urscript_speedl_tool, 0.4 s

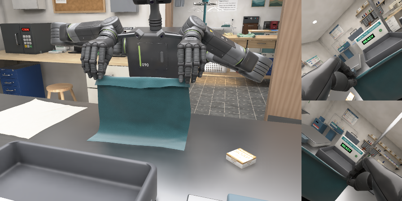R -152 158 684, -9 87 -48, -15 -49 -86, 0, tips 15 40 125, 21 53 126, 4 49 126, -13 47 122, -28 49 109. L 89 158 637, -9 87 -48, 15 49 86, 0, tips 15 -38 126, 21 -50 126, 4 -47 126, -12 -47 122, -28 -48 109. Camera 340, 0 33 94, 100 1 0

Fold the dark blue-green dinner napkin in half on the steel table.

speedl(in_tool([0.002, -0.102, 0.034, -0.03, 0.00, 0.00]), a=5) # right
rq_move(255) # right
set_thumb([0.000, 0.000, 0.000]) # right
set_index([0.000, 0.000, 0.000]) # right
set_middle([0.000, 0.000, 0.000]) # right
set_ring([0.000, 0.000, 0.000]) # right
set_little([0.000, 0.000, 0.000]) # right
speedl(in_tool([-0.002, 0.101, 0.035, 0.00, 0.00, 0.00]), a=5) # left
rq_move(255) # left
set_thumb([0.000, 0.000, 0.000]) # left
set_index([0.000, 0.000, 0.000]) # left
set_middle([0.000, 0.000, 0.000]) # left
set_ring([0.000, 0.000, 0.000]) # left
set_little([0.000, 0.000, 0.000]) # left
